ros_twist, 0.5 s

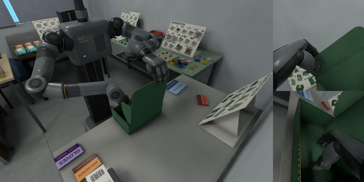R 551 -21 821, -2 -5 -100, 57 82 -5, 69, tips 16 4 124, 27 89 124, 6 89 124, -16 89 121. L 654 59 1080, 47 0 -89, -89 1 -47, 0, tips 16 -37 123, 24 -52 123, 6 -52 124, -13 -53 122. Base. Camera 1012 -361 1458, -62 48 -62, 64 77 -4

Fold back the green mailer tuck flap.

right_twist: {linear: {x: 0.000, y: 0.000, z: 0.000}, angular: {x: 0.00, y: 0.00, z: 0.00}}
right_gripper: {position: 0.068}
right_thumb: {thumb_x: 0.000, thumb_y: 0.000, thumb_z: 0.000}
right_index: {index_x: 0.000, index_y: 0.000, index_z: 0.000}
right_middle: {middle_x: 0.000, middle_y: 0.000, middle_z: 0.000}
right_ring: {ring_x: 0.000, ring_y: 0.000, ring_z: 0.000}
left_twist: {linear: {x: -0.051, y: 0.001, z: -0.010}, angular: {x: 0.00, y: -0.48, z: 0.01}}
left_gripper: {position: 0.000}
left_thumb: {thumb_x: 0.000, thumb_y: 0.000, thumb_z: 0.000}
left_index: {index_x: 0.000, index_y: 0.000, index_z: 0.000}
left_middle: {middle_x: 0.000, middle_y: 0.000, middle_z: 0.000}
left_ring: {ring_x: 0.000, ring_y: 0.000, ring_z: 0.000}
cmd_vel: {linear: {x: 0.000, y: 0.000}, angular: {z: 0.000}}
